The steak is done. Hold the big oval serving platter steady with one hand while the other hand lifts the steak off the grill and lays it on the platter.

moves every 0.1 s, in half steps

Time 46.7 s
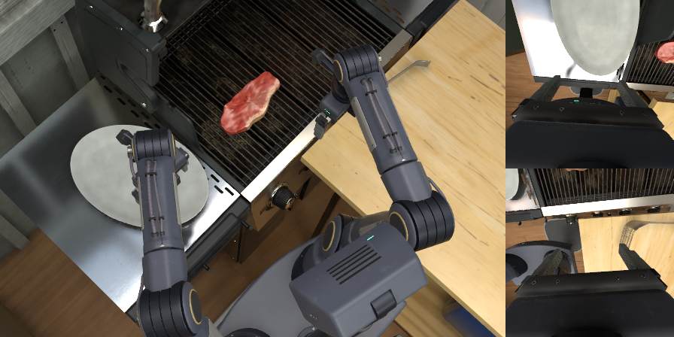C570 R563831401500600500568500573110e588777327 L468849365500600500568500573110e480783288

R501498498 L501498498500500500460
R493502507500506500500 L496504492504498498460
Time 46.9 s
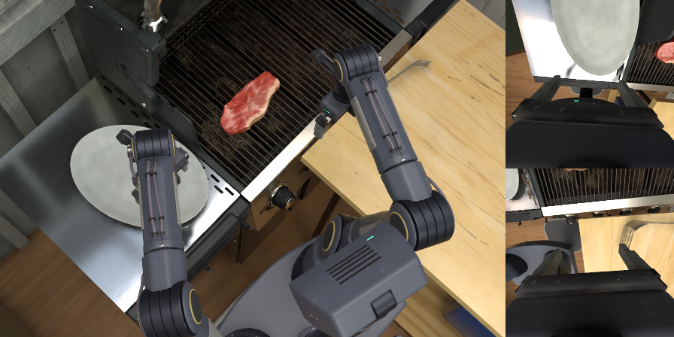C570 R562831401500600500568500573110e588777327 L468849365500600500568500573110e480783288

R481508521500518500500 L484512484509496494460
R466518540500532500500 L469520474518494488460
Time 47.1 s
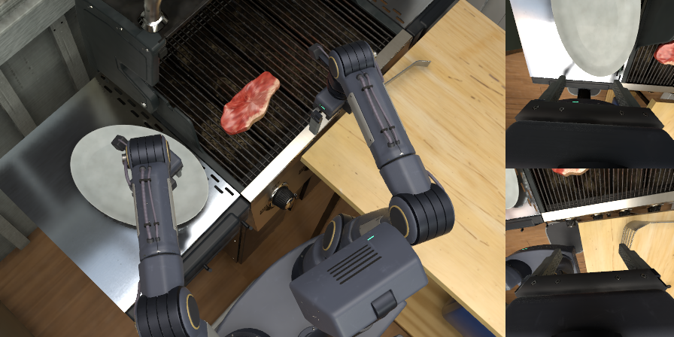C570 R560832405500600499574500567110e588776330 L466851364503600504566495575083e479782286

R453526560500544500500 L456528468526490484460
R444532568502550501500 L450532464530488481460
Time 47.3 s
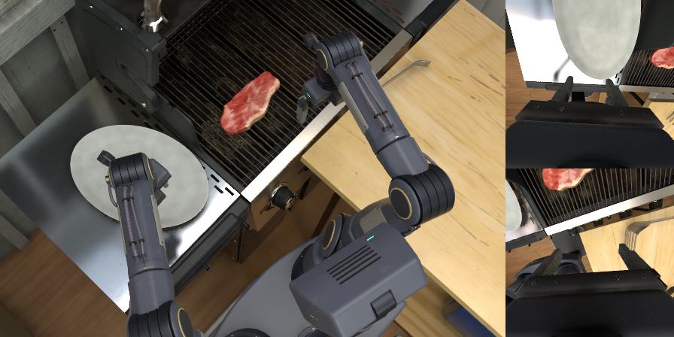C570 R554836412501600499585500553110e589776339 L461854360509598515563483576054e476782279

R442536572502554501500 L448536463532488481460
R444538568502554501500 L450536464531490482500
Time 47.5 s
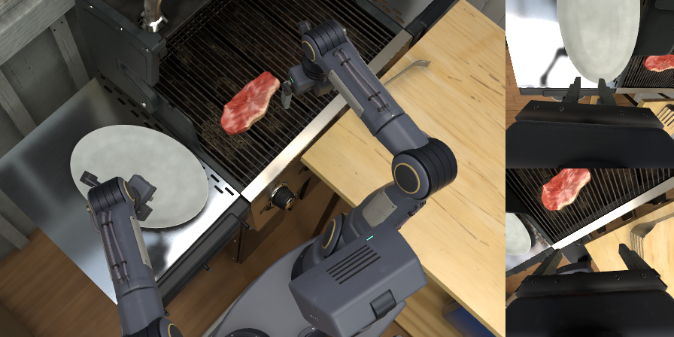C570 R548840419500600499594500535110e592778352 L455858356515595527558469576025e474781272

R446540570502554501500 L450536464530490481500
R447544568502552501500 L450536466530488481500
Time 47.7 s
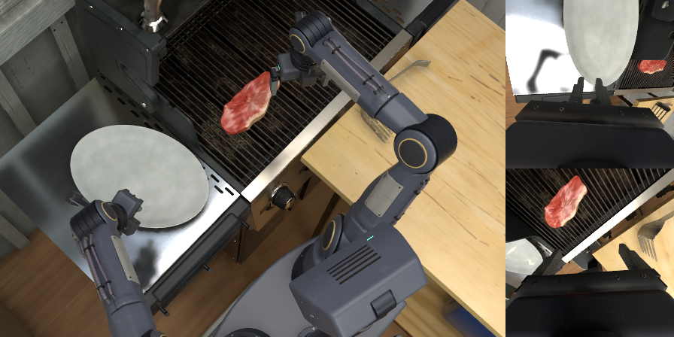C570 R542844427500600499599500516110e595783366 L450862353520590538552457574021e472782266

R445548567500552500500 L447540467531488480500
R449552562500552500500 L451540469530488481500
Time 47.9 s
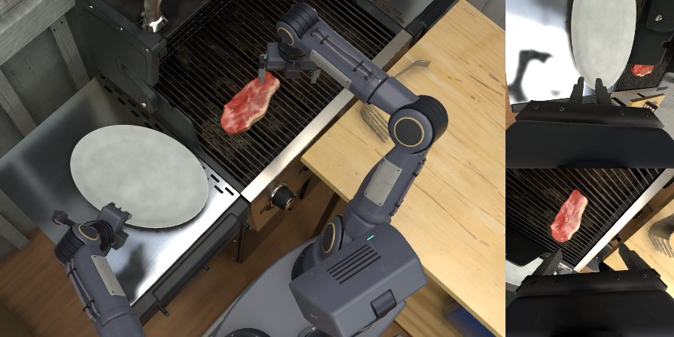C570 R536850434500600499600500497110e595788379 L444867350525584548545446571021e470783263

R451560559503554499500 L450544471530488481500
R457566553503554499500e469546568 L454548476530490481500
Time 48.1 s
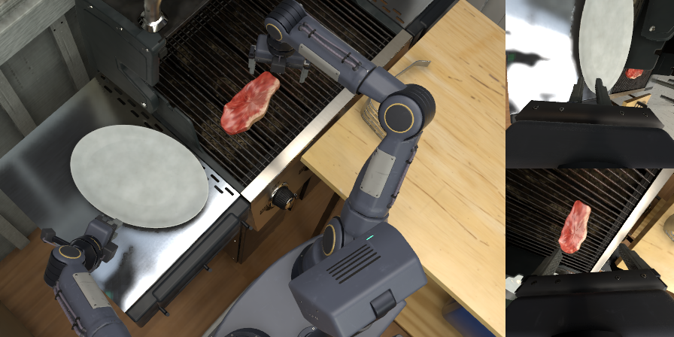C570 R531857440500600499597499477110e591793387 L439872347528576558538435566021e466785261

R462574549502554501500e470546562 L455554481531490480500
R473574537502548501500 L467552495528490483500
